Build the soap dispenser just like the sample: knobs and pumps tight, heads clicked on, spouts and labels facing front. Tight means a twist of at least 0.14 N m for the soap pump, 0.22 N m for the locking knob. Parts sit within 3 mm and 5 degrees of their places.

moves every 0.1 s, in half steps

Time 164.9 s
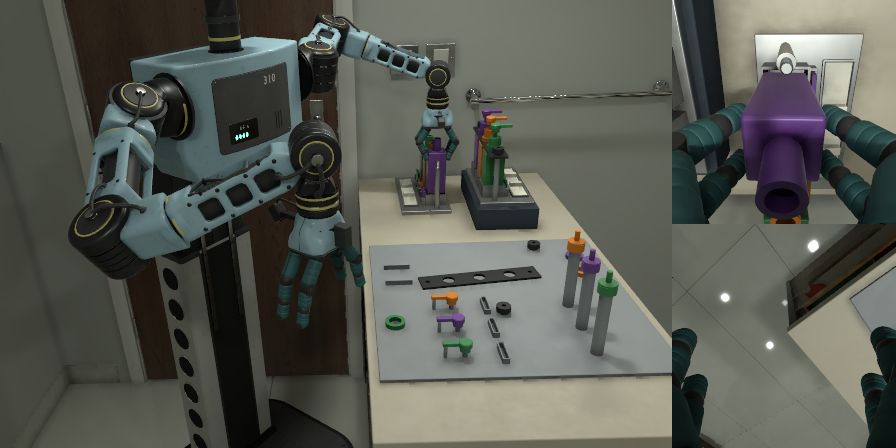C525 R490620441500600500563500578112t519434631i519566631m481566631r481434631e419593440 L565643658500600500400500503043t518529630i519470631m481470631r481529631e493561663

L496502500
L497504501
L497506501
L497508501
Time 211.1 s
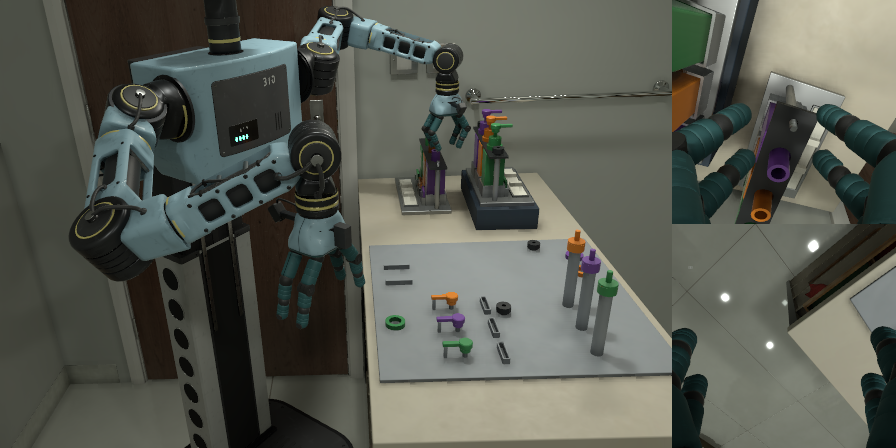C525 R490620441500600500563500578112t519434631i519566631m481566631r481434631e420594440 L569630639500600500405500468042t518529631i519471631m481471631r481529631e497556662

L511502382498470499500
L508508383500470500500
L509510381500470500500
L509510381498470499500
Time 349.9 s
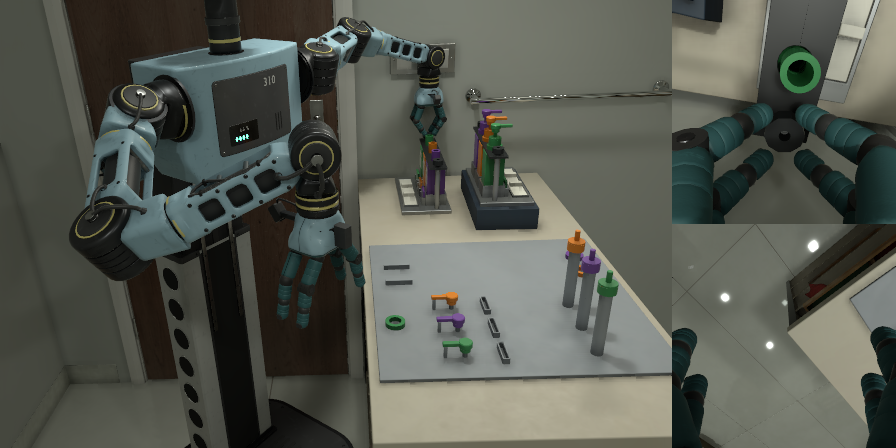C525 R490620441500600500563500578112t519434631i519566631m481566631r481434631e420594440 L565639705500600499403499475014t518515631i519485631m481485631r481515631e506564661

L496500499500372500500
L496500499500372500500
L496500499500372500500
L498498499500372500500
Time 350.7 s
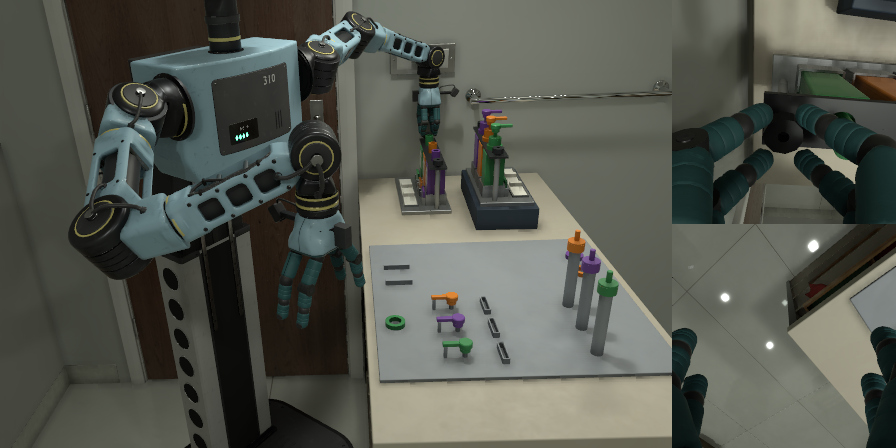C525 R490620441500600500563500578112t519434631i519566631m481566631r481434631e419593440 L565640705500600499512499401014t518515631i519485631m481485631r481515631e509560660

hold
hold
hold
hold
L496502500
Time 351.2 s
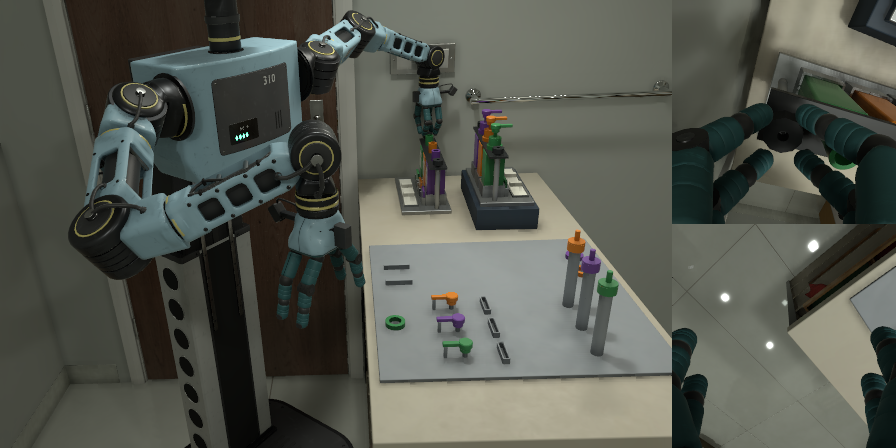C525 R490620441500600500563500578112t519434631i519566631m481566631r481434631e419593440 L565639705500600499527499404014t518515631i519485631m481485631r481515631e509560660

L496504500
L496510500
L496510500
L496508500
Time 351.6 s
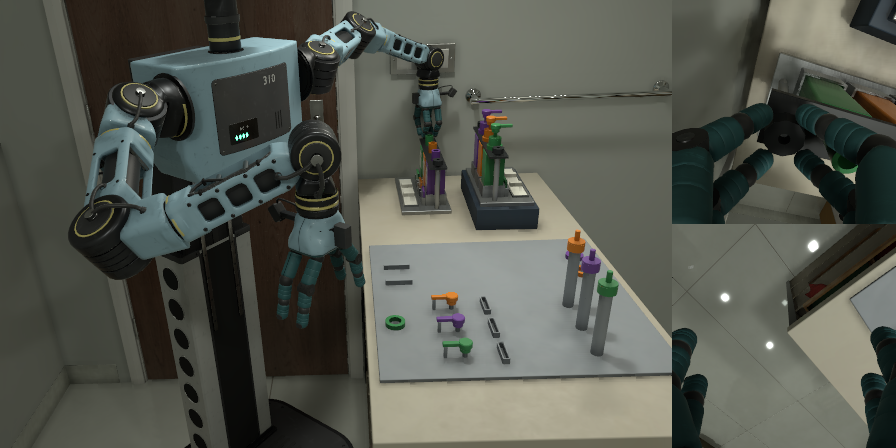C525 R490620441500600500563500578112t519434631i519566631m481566631r481434631e419593440 L565641705501600499526499404014t518515631i519485631m481485631r481515631e509561660

hold
hold
hold
Lt500495500i500505500m500505500r500495500
hold
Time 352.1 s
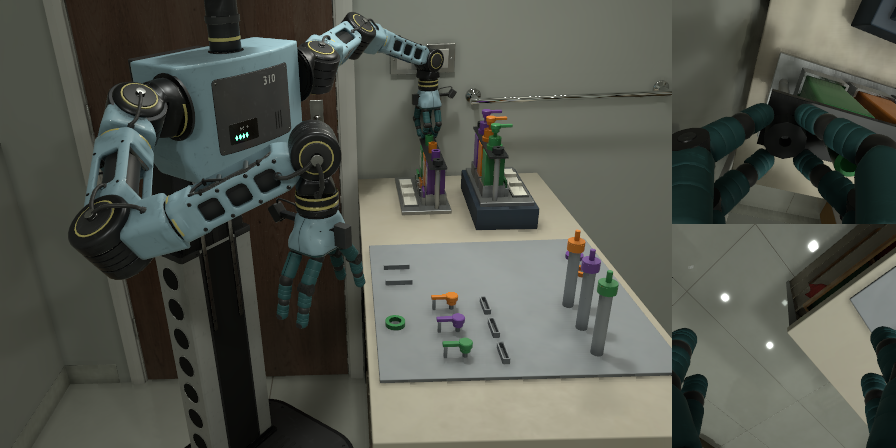C525 R490620441500600500563500578112t519434631i519566631m481566631r481434631e419593440 L565642705500600499526499404011t518514631i519487631m481486631r481514631e509561660

Lt500499500i500505500m500505500
Li500506500m500505500r500495500
Li500500499m500505500r500495500
Lt500501500m500506500r500501500
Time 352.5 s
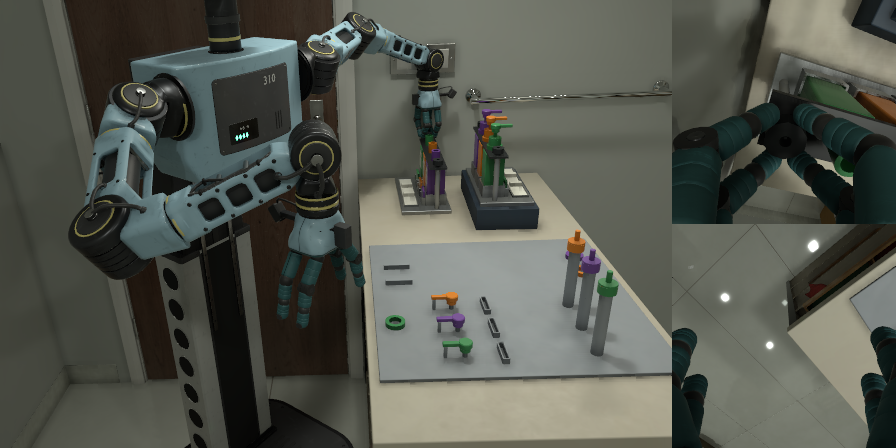C525 R490620441500600500563500578112t519434631i519566631m481566631r481434631e419593440 L565642705500600499526499404009t518514631i519489632m481491632r481510632e509561660

Lt500498499i500504498m500502499r500498499
Lt500494498i500510497m500506497r500493497
Li500511497m500507496r500491497
Lt500494498r500491496
hold
Li500509496
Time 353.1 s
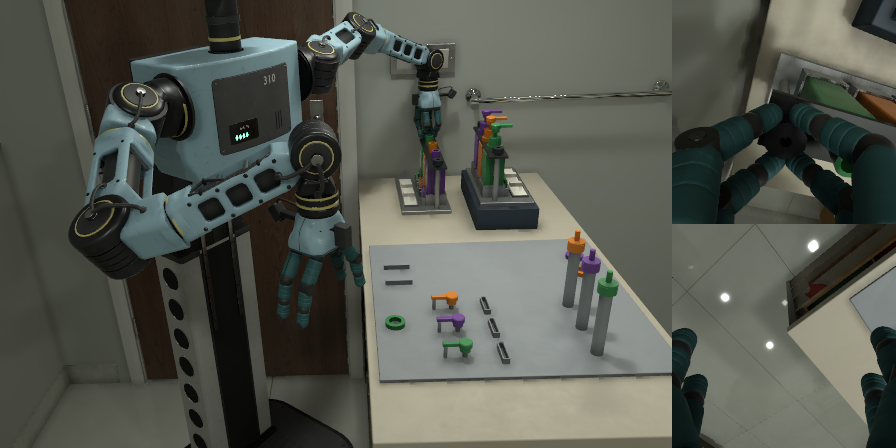C525 R490620441500600500563500578112t519434631i519566631m481566631r481434631e419593440 L565642705500600499527499404004t519511630i519491631m481493631r481509631e509561660

hold
Lr500493497
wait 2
L496496499500510500500
L496498499500526500500
L496498499500550500500
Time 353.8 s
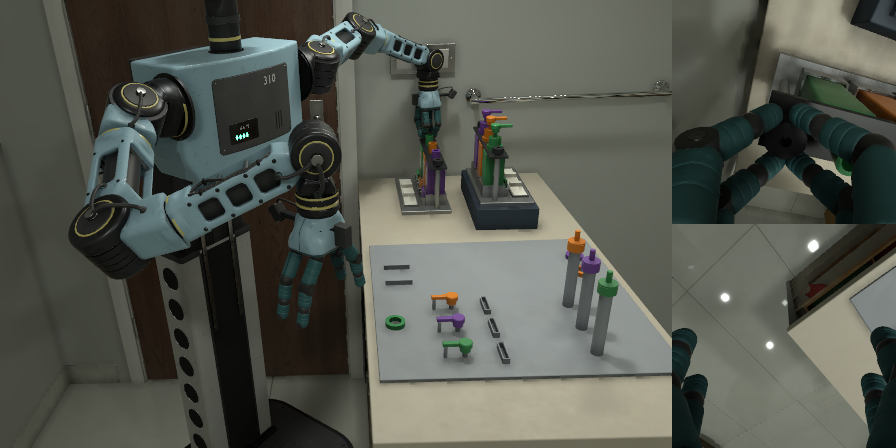C525 R490620441500600500563500578112t519434631i519566631m481566631r481434631e419593440 L565642705500600499521499402004t519511630i519491631m481493631r481509631e509561660

L496498499501574498500
L496498499501594498500
L496500499501612498500i500510496m500507496r500492496
L496500499500624500500t500495498i500511495m500508496r500490496
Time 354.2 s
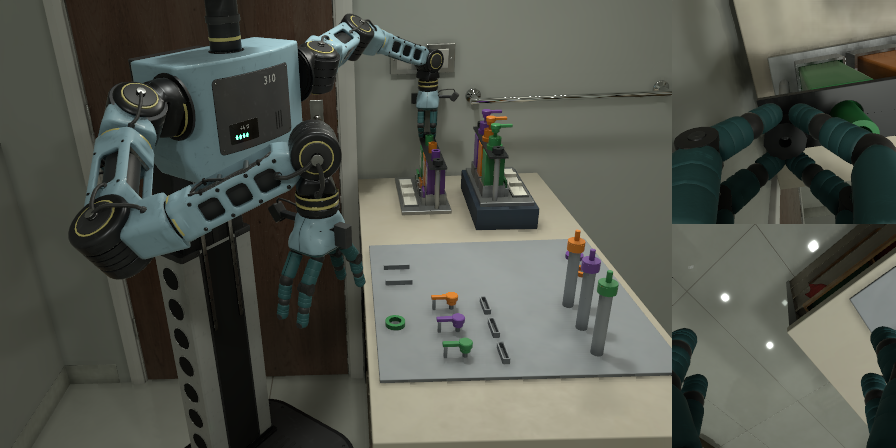C525 R490620441500600500563500578112t519434631i519566631m481566631r481434631e419593440 L565642705501600499472500404003t519511630i519491631m481493630r481509631e508562660

L496500499500630500500t500494498i500512495m500509496
L496500499500632500500m500509496r500490496
L494500498498632499500
L494498498500632500500
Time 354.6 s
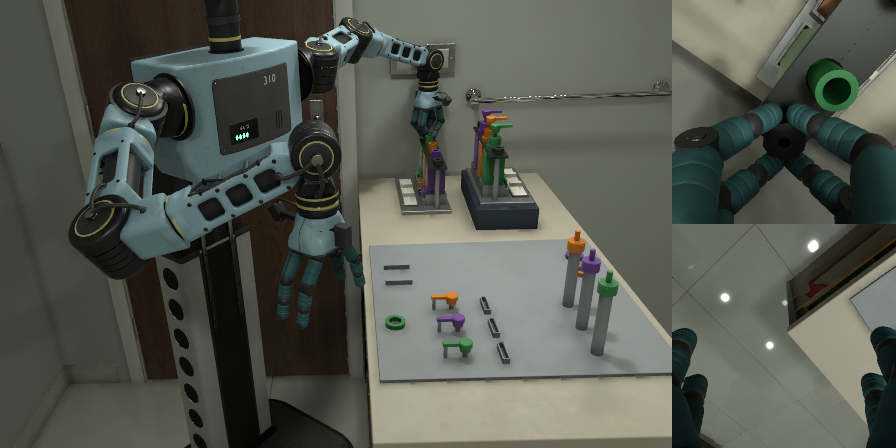C525 R490620441500600500563500578112t519434631i519566631m481566631r481434631e419593440 L565642705500600499413500450002t519509630i519491631m481494630r481508630e507564661

L496498499500632500500
L494500498500634500500
L494500498500634500500
L494498498500632500500
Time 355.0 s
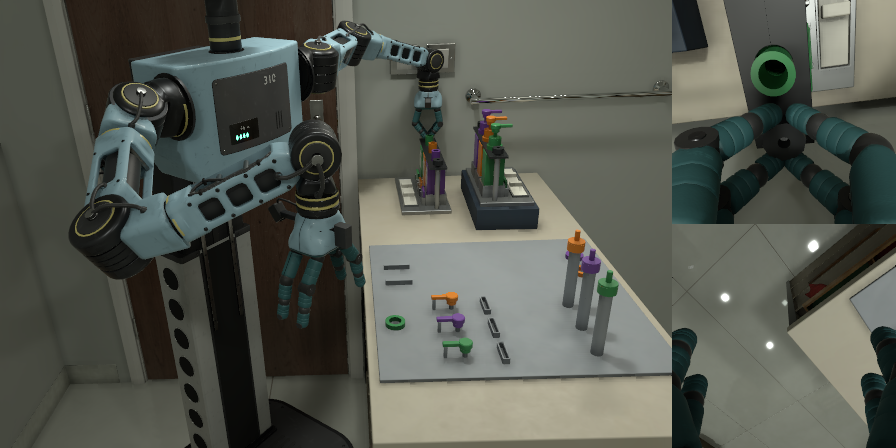C525 R490620441500600500563500578112t519434631i519566631m481566631r481434631e419593440 L565642705500600499401500515002t519509630i519491631m481493630r481508630e506566661

L494498498500632500500
L494500500500632500500
L494500500500632500500
L494498500500632500500
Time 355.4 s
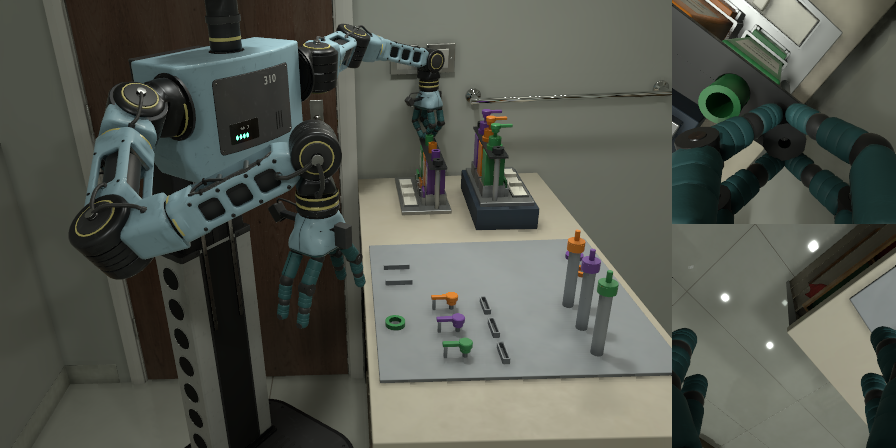C525 R490620441500600500563500578112t519434631i519566631m481566631r481434631e419593440 L565642705499600499448501586001t519509630i519491631m481494630r481508630e506567661

L494498500500632500500
L494498500501620498500
L494500500501596498500
L493500501500564500500
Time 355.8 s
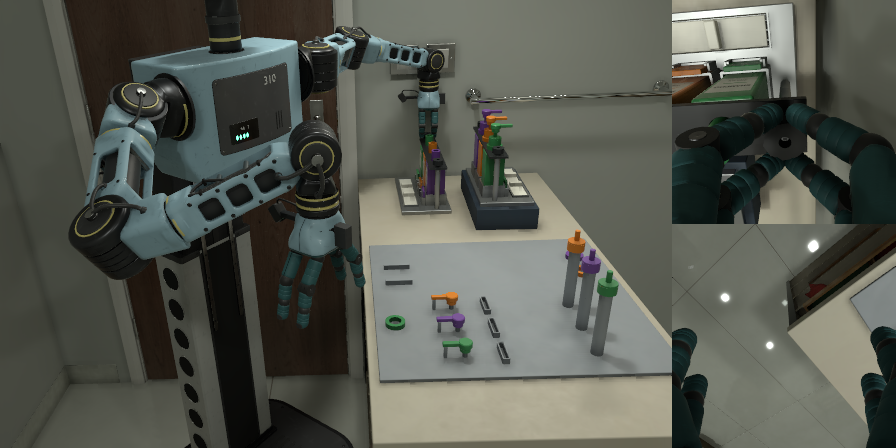C525 R490620441500600500563500578112t519434631i519566631m481566631r481434631e419593440 L565642705500600499516501599001t519509630i519492631m481494630r481508631e505569661

L493500501500534500500
hold
hold
hold
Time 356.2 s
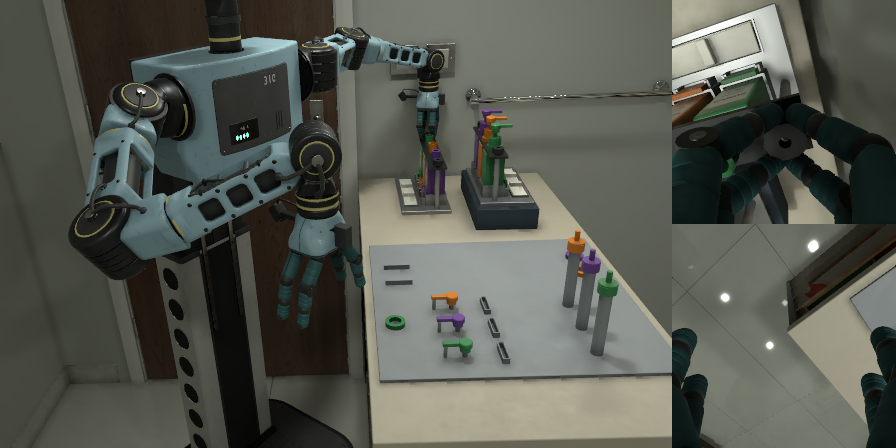C525 R490620441500600500563500578112t519434631i519566631m481566631r481434631e419593440 L565642705500600499531501595001t519509630i519492631m481494630r481508631e505569661

hold
L496498500500500500500t499497498i500510495m500507496r500492496
Lt499501500i500503498m500501499r500498498
Lt499505501i500496500m500494501r500504500
Lt500505501i500493500m500491501r500507500
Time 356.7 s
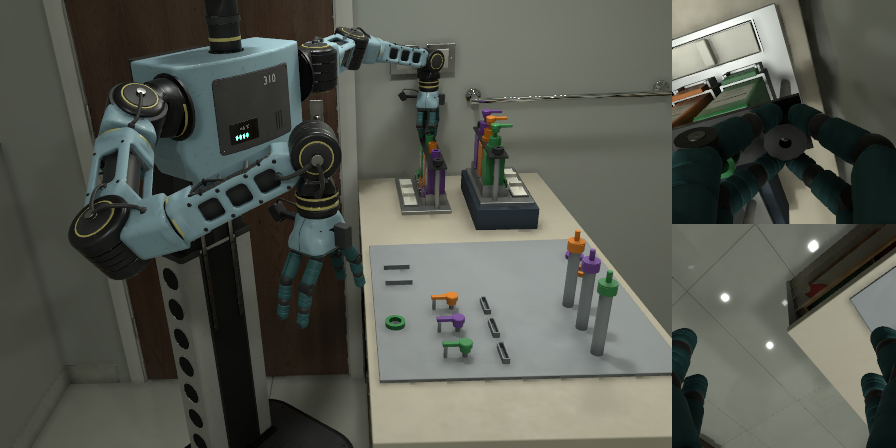C525 R490620441500600500563500578112t519434631i519566631m481566631r481434631e419593440 L565642705499600499532501595004t519511630i519491631m481493630r481509630e505569661

Lt500505501i500493500m500491501r500507501
Lt500504501i500494501m500492501r500506501
L497496501500496500500t500501500i500498500m500497500
L497492501500490500500r500501500
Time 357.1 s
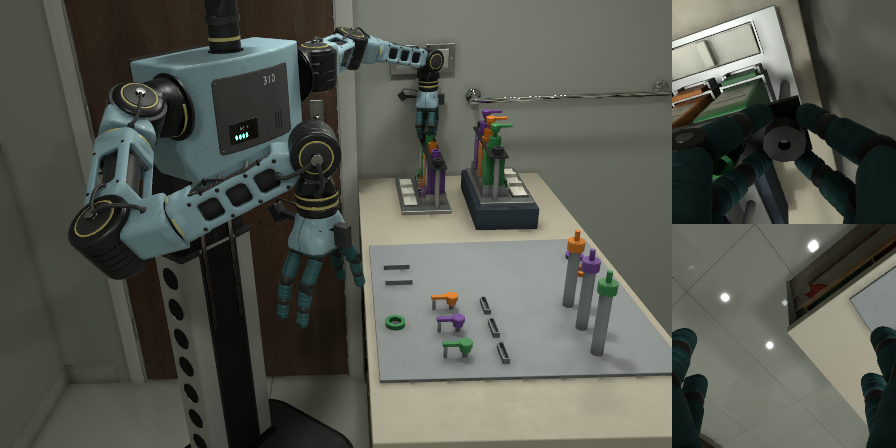C525 R490620441500600500563500578112t519434631i519566631m481566631r481434631e419593440 L565642705499600499531501595016t519516631i519484631m481483631r481516631e505569661

L496490500500478500500i500501500m500501500r500499500
L496488500500466500500m500501500
L496488500500450500500
L496492499500434500500
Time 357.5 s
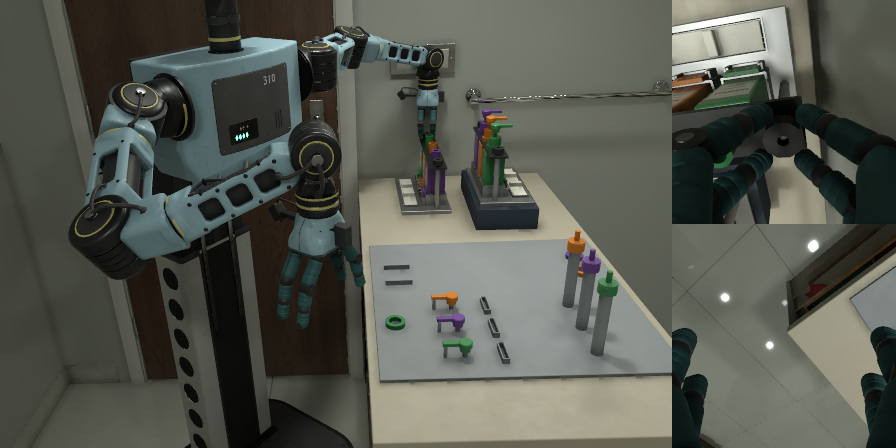C525 R490620441500600500563500578112t519434631i519566631m481566631r481434631e419593440 L565640705499600499514501599014t519515631i519485631m481484631r481515631e505568661

L496496499500414500500
L498498499500394500500
L498498499499382502500
L498498499499376502500
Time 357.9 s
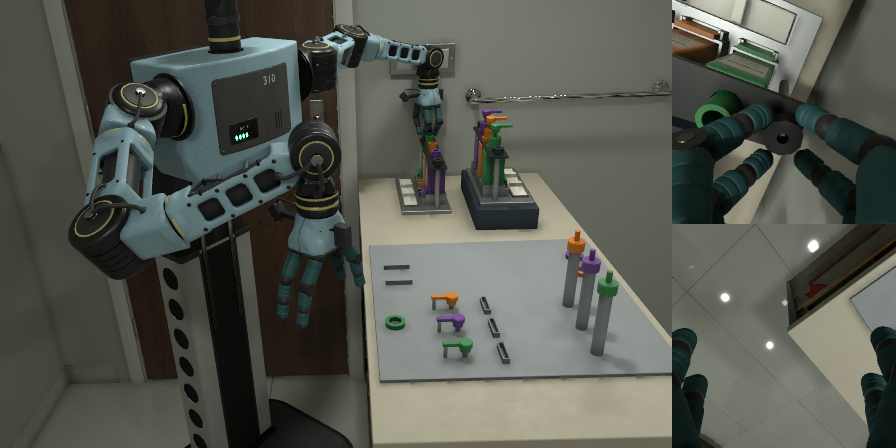C525 R490620441500600500563500578112t519434631i519566631m481566631r481434631e419593440 L565640705499600499458501591014t519515631i519485631m481484631r481515631e505567661

L498498499499374502500
L498498499502372501500
L496498500502372501500
L496498499500372500500
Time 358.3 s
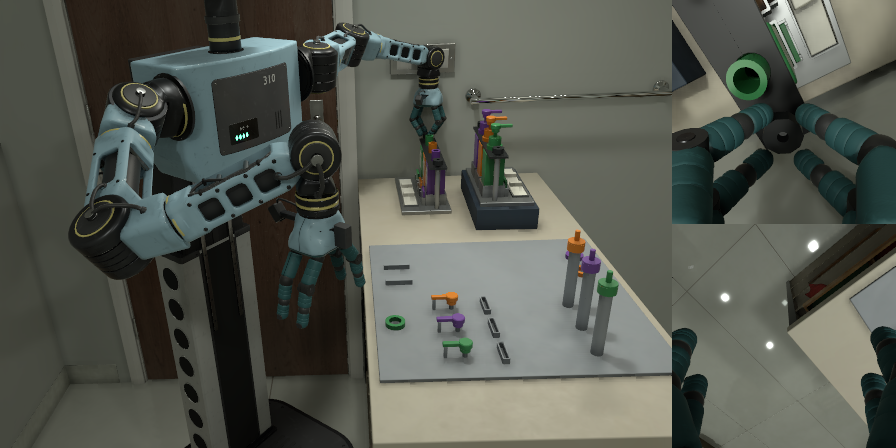C525 R490620441500600500563500578112t519434631i519566631m481566631r481434631e419593440 L565640705499600499408500539014t519515631i519485631m481484631r481515631e505566661

L496500499500372500500
L496500499499372502500
L498498499499372502500
L498498499500372500500
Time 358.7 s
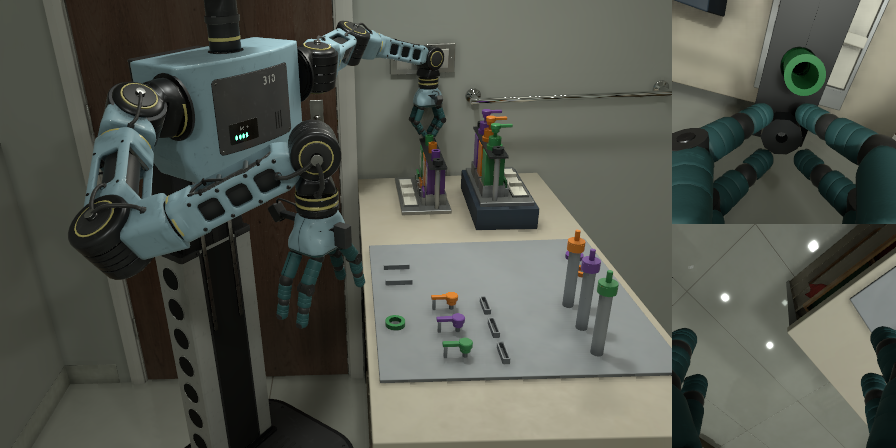C525 R490620441500600500563500578112t519434631i519566631m481566631r481434631e419593440 L565640705499600498403499474014t519515631i519485631m481484631r481515631e506566661

L497498501500372500500
L496498500500372500500e505486498
L496496500499372502500
L496496499501372503500
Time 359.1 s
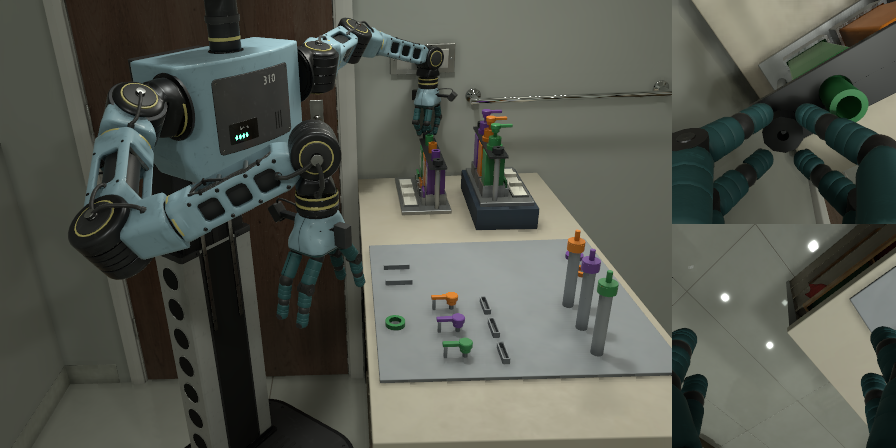C525 R490620441500600500563500578112t519434631i519566631m481566631r481434631e419593440 L565640705500600498455498411014t519515631i519485631m481484631r481515631e507564660

L498498499501378503500
L498498499502390501500
L496498500500416500500
L496498500500452500500
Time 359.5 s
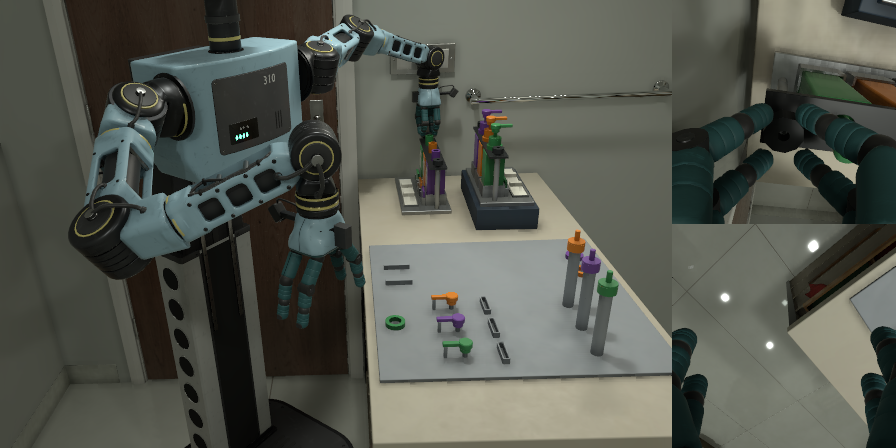C525 R490620441500600500563500578112t519434631i519566631m481566631r481434631e419593440 L565640705500600499518499402014t519515631i519485631m481484631r481515631e508562660

hold
hold
hold
hold
L496500499
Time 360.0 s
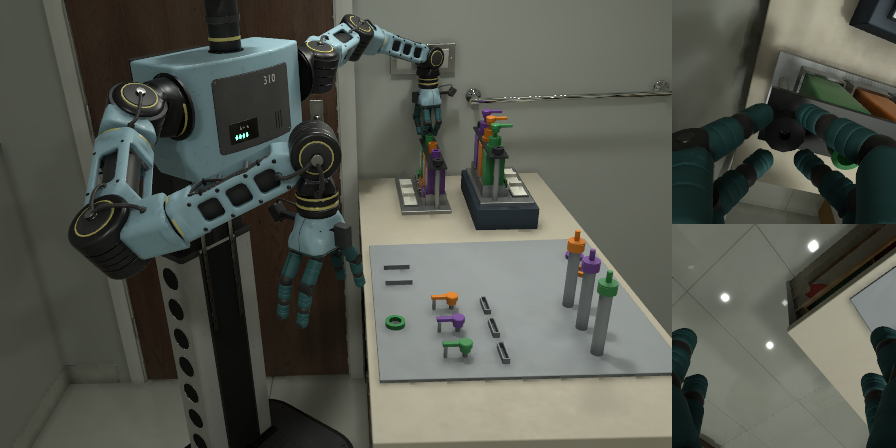C525 R490620441500600500563500578112t519434631i519566631m481566631r481434631e419593440 L565640705500600498527499404014t519515631i519485631m481484631r481515631e508562660

L496504499
L498508499
L498510499
L498508499
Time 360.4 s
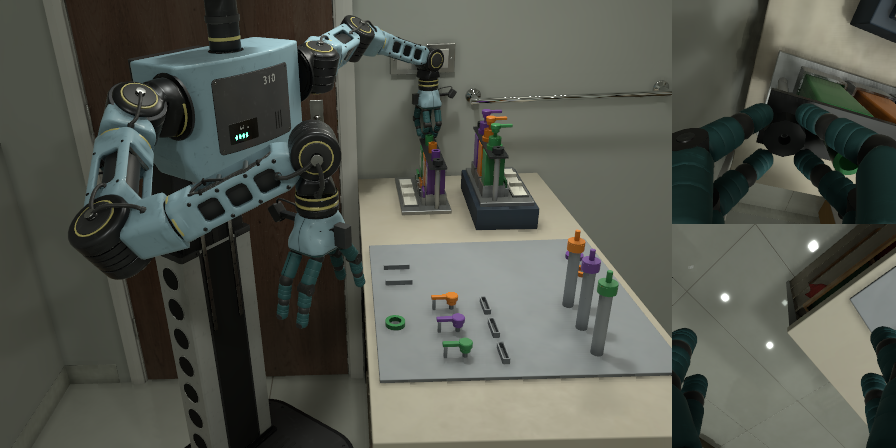C525 R490620441500600500563500578112t519434631i519566631m481566631r481434631e419593440 L565641705500600498527498404014t519515631i519485631m481484631r481515631e508563660

hold
hold
hold
Lt500496500i500505500m500505500r500495500
hold
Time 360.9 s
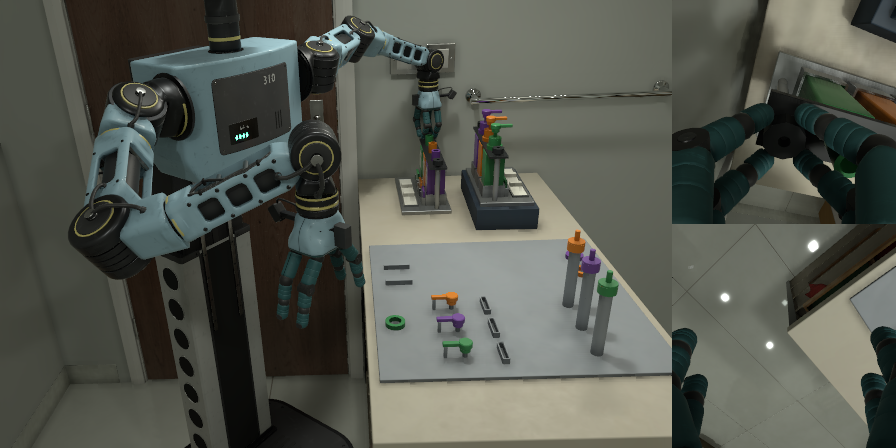C525 R490620441500600500563500578112t519434631i519566631m481566631r481434631e419593440 L565642705500600498527499404013t519515631i519485631m481485631r481515631e508563660

Lt500496500i500505500m500505500r500495500
Lt500501500i500500499m500505500r500495500
Lm500505500r500495500
Lm500505500r500495500
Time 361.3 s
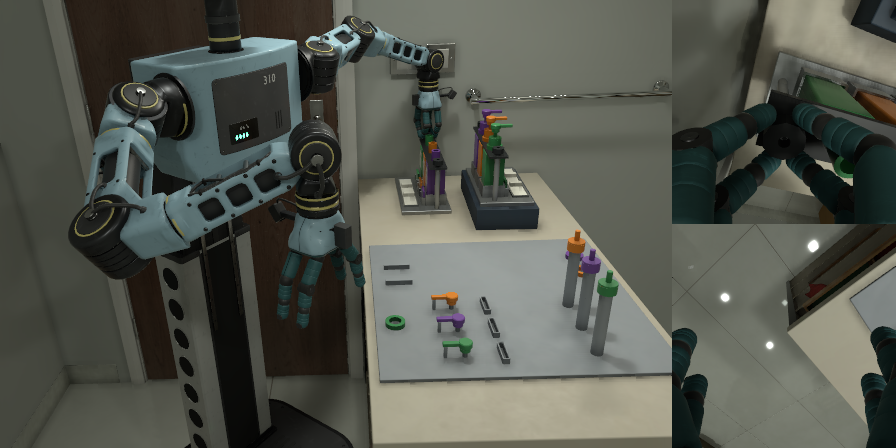C525 R490620441500600500563500578112t519434631i519566631m481566631r481434631e419593440 L565642705500600498527499404010t519513631i519487631m481491631r481509631e508563660

Lt500498500i500503499m500502499r500498499
Lt500495499i500508498m500506497r500494497
Lt500494498i500510497m500507496r500492496
Lt500494498m500508496
Lr500492496
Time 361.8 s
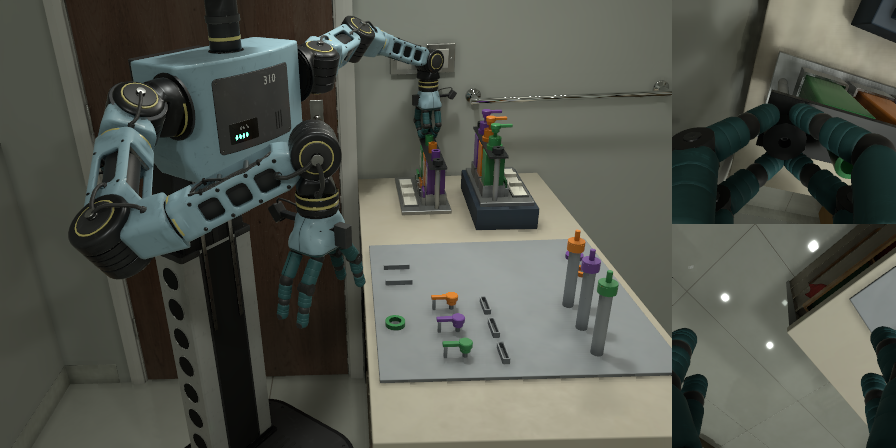C525 R490620441500600500563500578112t519434631i519566631m481566631r481434631e419593440 L565642705500600498527498404005t519511631i519489631m481493630r481507631e508563660

L498498499501508498500i500508497
L498498499501526498500m500508497r500492496
L496498499501550498500i500509497
L496498499500574500500
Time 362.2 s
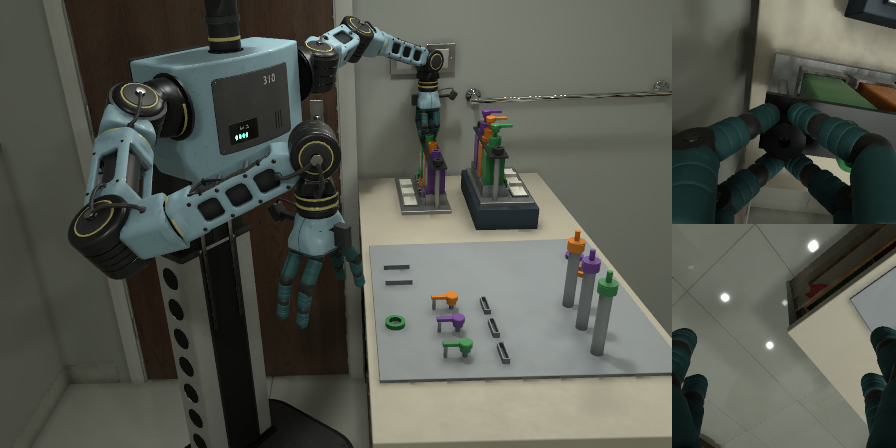C525 R490620441500600500563500578112t519434631i519566631m481566631r481434631e419593440 L565642705501600499509499400004t519510630i519489631m481494630r481507630e508563660

L498498499498594499500t499496498
L498500499498612499500t499495498i500510496m500508496r500491496
L496500499499624497500i500511496m500509496r500490496
L496500499499630497500t500495498i500511495
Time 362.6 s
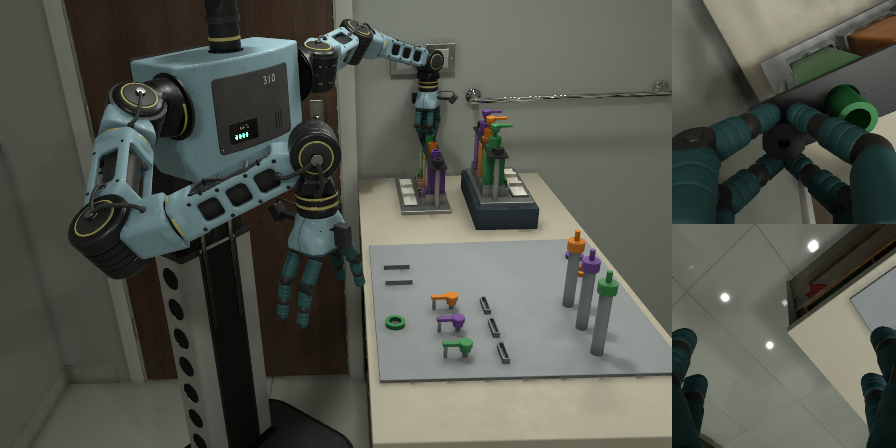C525 R490620441500600500563500578112t519434631i519566631m481566631r481434631e419593440 L565642705500600498455498411004t519509630i519490631m481494630r481507630e507565660

L496500499499632497500r500490495
L496500499499632497500
L496500499499632497500
L497500497499632497500
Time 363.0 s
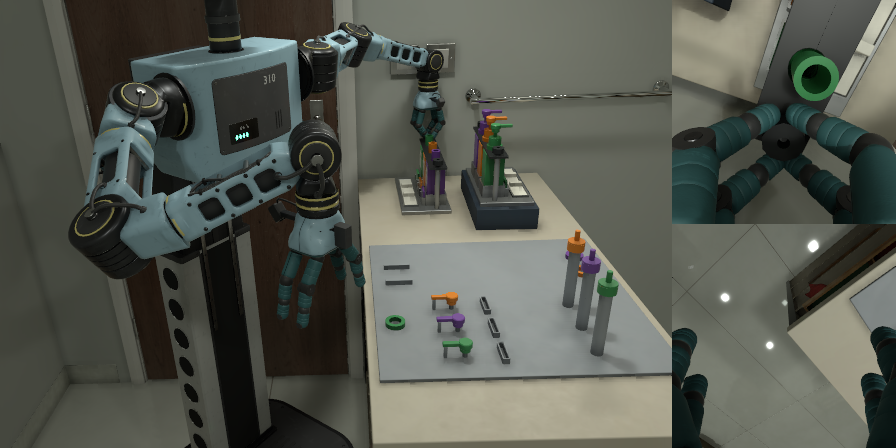C525 R490620441500600500563500578112t519434631i519566631m481566631r481434631e419593440 L565642705500600498403499476003t519509630i519490631m481494630r481506630e507567661

L497498497499634497500
L497498497499634497500
L495500496501634498500
L495498496501632498500
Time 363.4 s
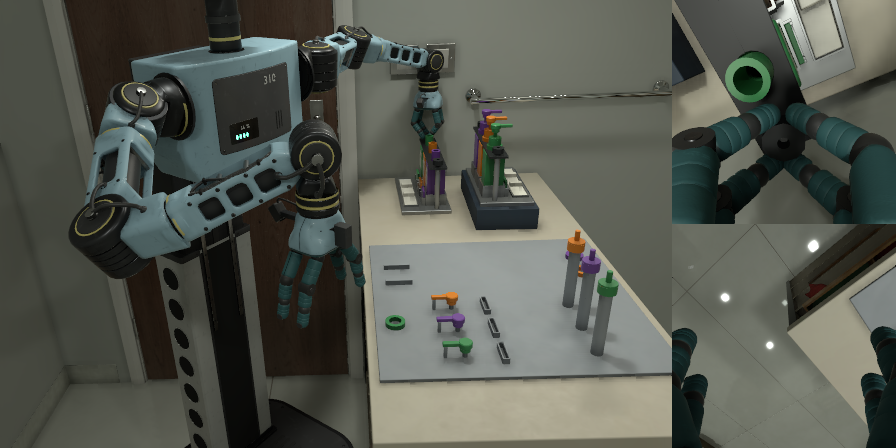C525 R490620442500600500563500578112t519434631i519566631m481566631r481434631e419593440 L565643705500600498414501551003t519509630i519490631m481494630r481506630e506568661

L494498498500632500500
L494498498498632499500
L494500498498632499500
L494498498499634497500
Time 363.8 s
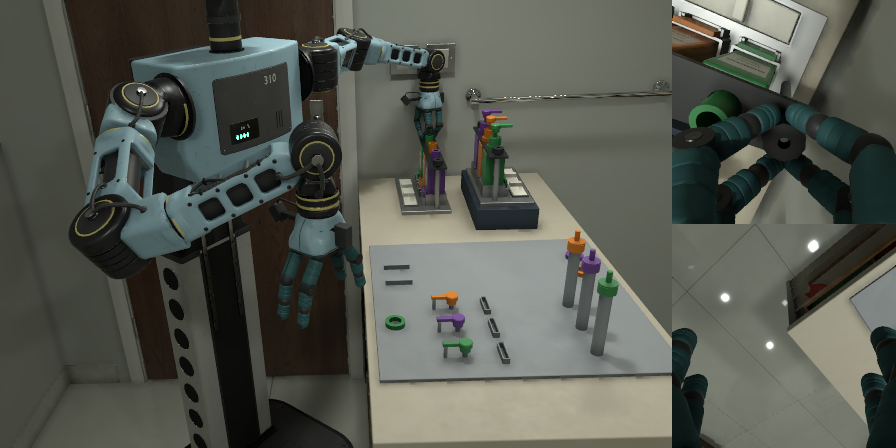C525 R490620441500600500563500578112t519434631i519566631m481566631r481434631e419593440 L565643705499600498474502597002t520509630i519490630m481494630r481507630e506569661

L494498498501620498500
L494498500501596498500
L494498500500564500500
hold
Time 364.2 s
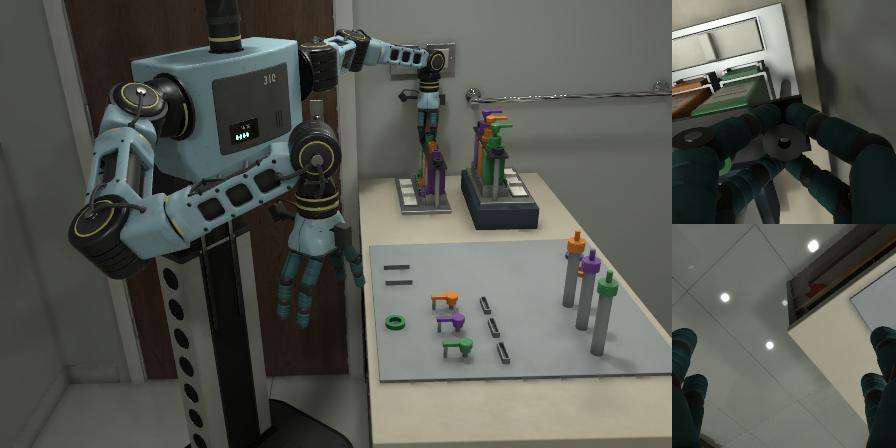C525 R490620441500600500563500578112t519434631i519566631m481566631r481434631e419593440 L565643705499600499527502596002t520509630i519490630m481495630r481507630e506570661

hold
hold
hold
L496498499500500500500t499496498
Lt499498499i500507497m500504497r500494497
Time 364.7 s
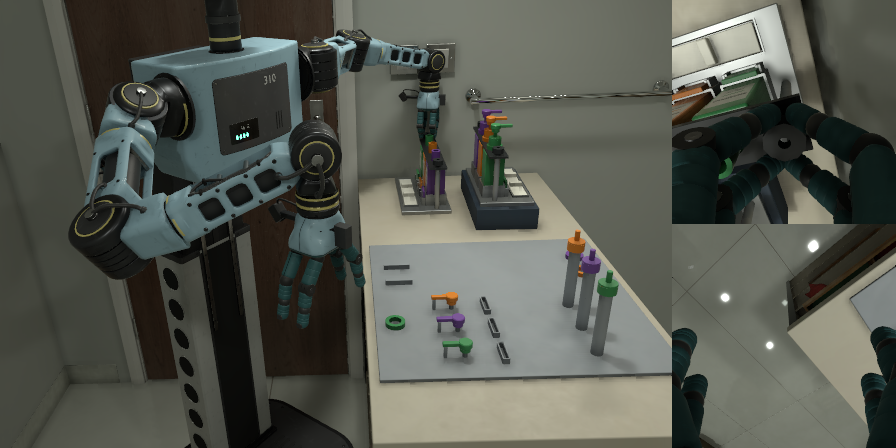C525 R490620441500600500563500578112t519434631i519566631m481566631r481434631e419593440 L565643705499600498530502595002t520509630i519490630m481495630r481507630e506570661

Lt499503501i500500499m500496500r500502500
L496498500t499506501i500495501m500491501r500507501
Li500495501m500490501r500508501
Lt499505501i500495501m500491501r500508501
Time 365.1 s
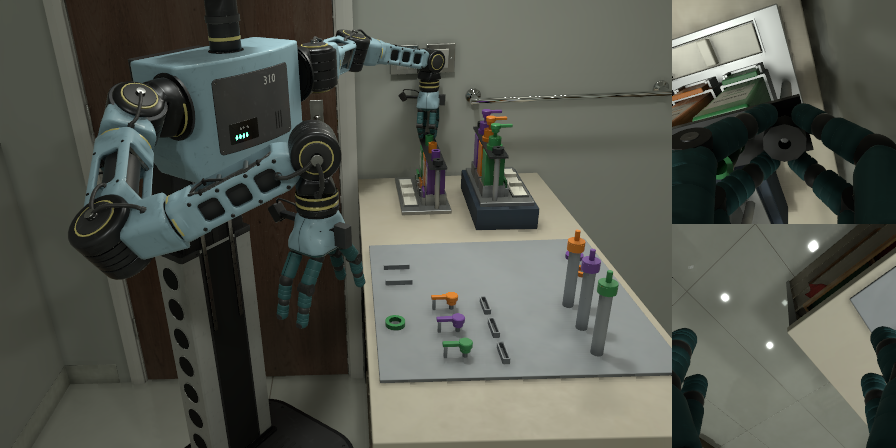C525 R490620441500600500563500578112t519434631i519566631m481566631r481434631e419593440 L565642705498600498530502595010t519514631i519487631m481488631r481512631e506570661

Lr500506500
Lt500501500i500499500m500499500r500502500
Lr500499500
L496494499500494500500t500499500m500501500
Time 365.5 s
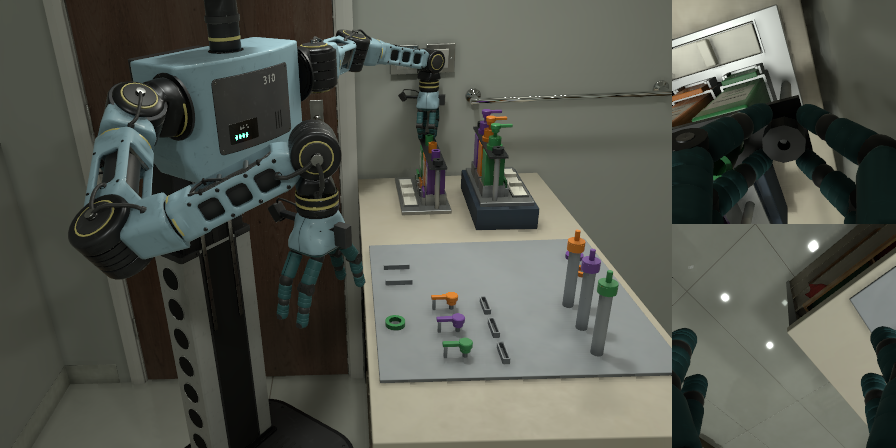C525 R490620441500600500563500578112t519434631i519566631m481566631r481434631e419593440 L565643705498600498530502595015t518516631i519485631m481484631r481516631e506570661

L494490498500486500500
L494488500501474498500
L496488500501460498500
L497490501500442500500
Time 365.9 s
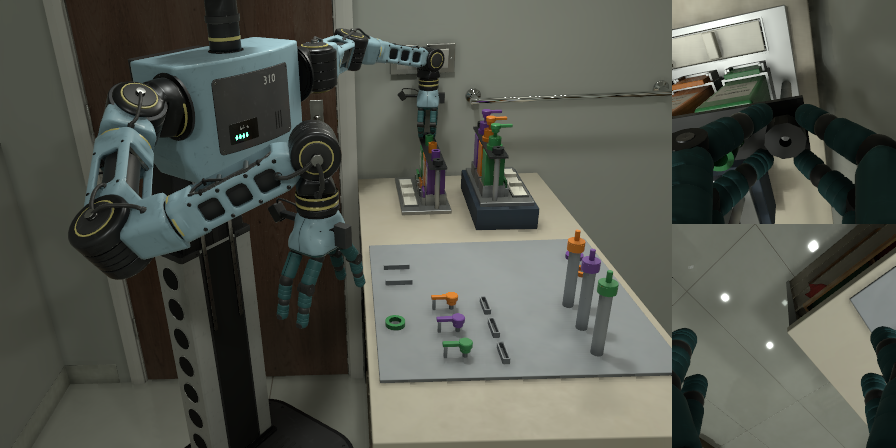C525 R490620441500600500563500578112t519434631i519566631m481566631r481434631e419593440 L565641705499600499518502598014t518515631i519485631m481485631r481515631e505570661

L498494499499424502500
L498496499501404503500
L496498499501388503500
L496498500502378501500
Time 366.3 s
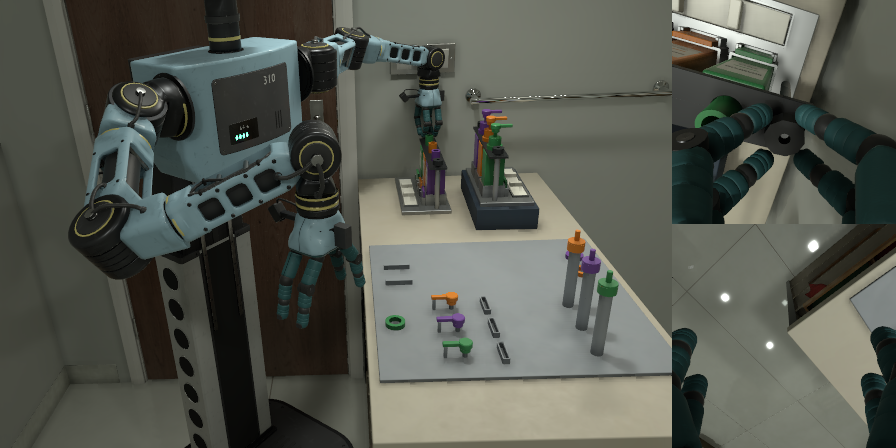C525 R490620441500600500563500578112t519434631i519566631m481566631r481434631e419593440 L565641705498600498467501594014t518515631i519485631m481485631r481515631e505569661

L496498500502374501500
L497498501501372503500
L498498499501372503500
L498498499501372503500
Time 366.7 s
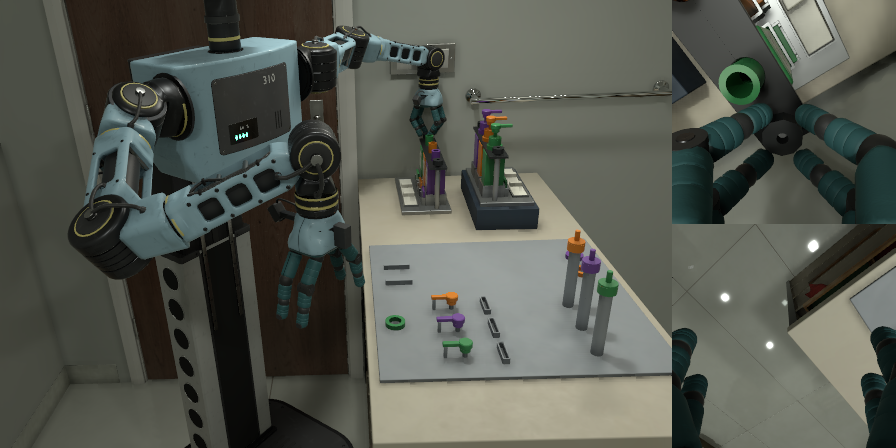C525 R490620441500600500563500578112t519434631i519566631m481566631r481434631e419593440 L565640705499600498417500555014t518515631i519485631m481485631r481515631e506568661

L498498499501372503500
L498498499502372501500
L497498501502374501500
L496498499502374501500
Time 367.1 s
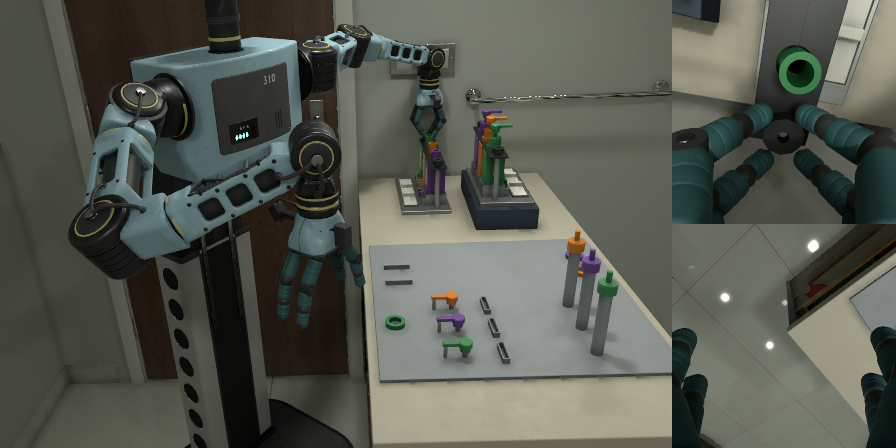C525 R490620441500600500563500578112t519434631i519566631m481566631r481434631e419593440 L565640705499600498403498474014t518515631i519485631m481485631r481515631e506567661

L496498499501374503500
L496498499501372503500
L497498501501372503500
L497498501502372501500
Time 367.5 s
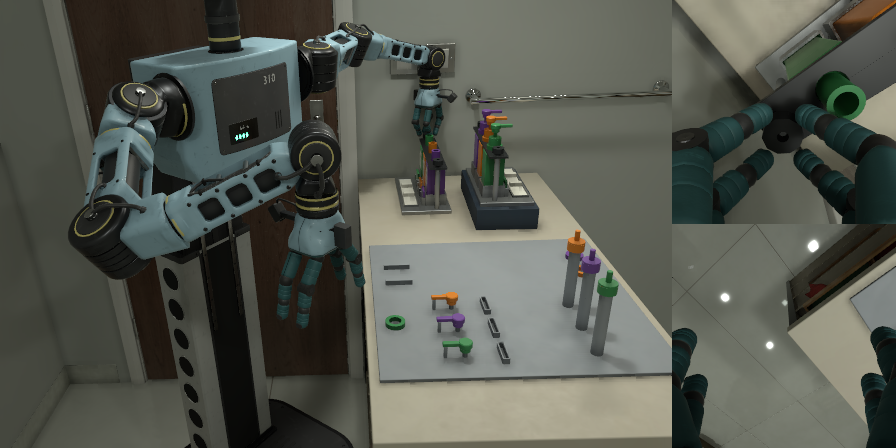C525 R490620441500600500563500578112t519434631i519566631m481566631r481434631e419593440 L565640705498600498439497421014t518515631i519485631m481485631r481515631e507566661

L497498501502374501500
L496498500502384501500e505486498
L496498499502400501500
L496498499502434501500
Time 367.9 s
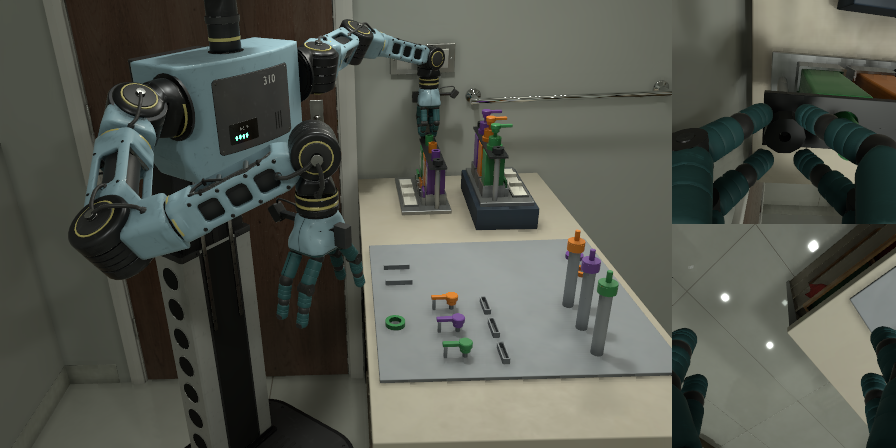C525 R490620441500600500563500578112t519434631i519566631m481566631r481434631e419593440 L565640705499600498505498400014t518515631i519485631m481485631r481515631e508565660

hold
hold
hold
hold
L496502499
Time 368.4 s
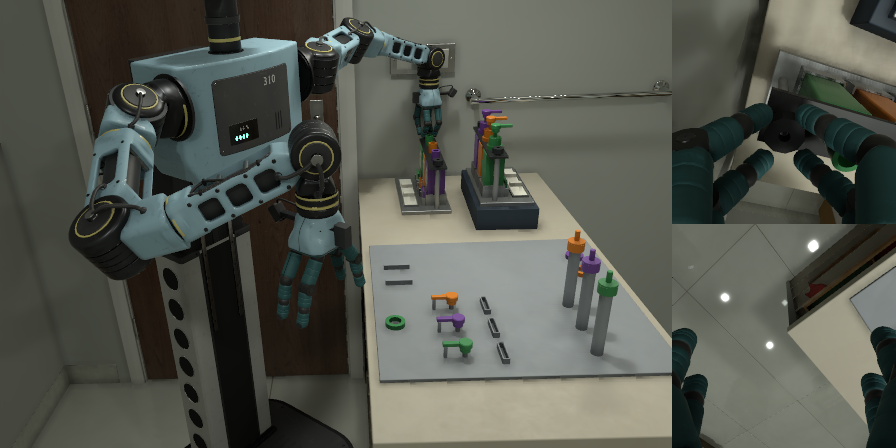C525 R490620441500600500563500578112t519434631i519566631m481566631r481434631e419593440 L565640705499600498527499404014t518515631i519485631m481485631r481515631e508564660

L496504499501500498500
L496506499
L496508500503500497500
hold
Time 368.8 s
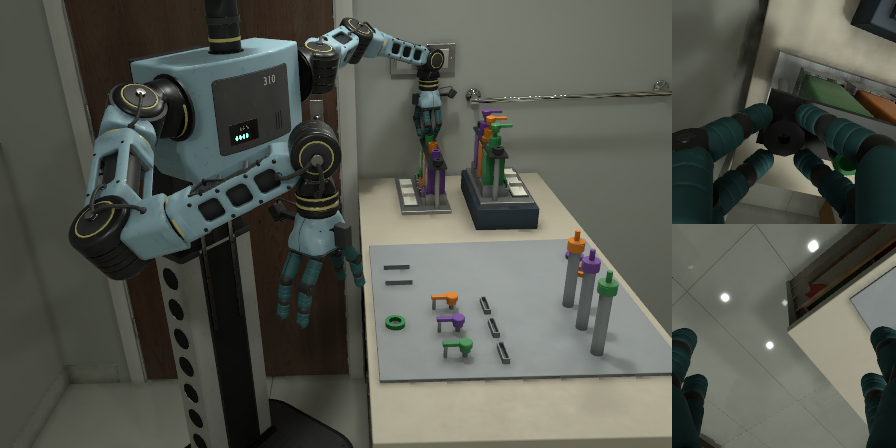C525 R490620441500600500563500578112t519434631i519566631m481566631r481434631e419594440 L565641705500600499527499404014t518515631i519485631m481485631r481515631e507564660

hold
hold
hold
Li500505500m500505500r500495500
hold
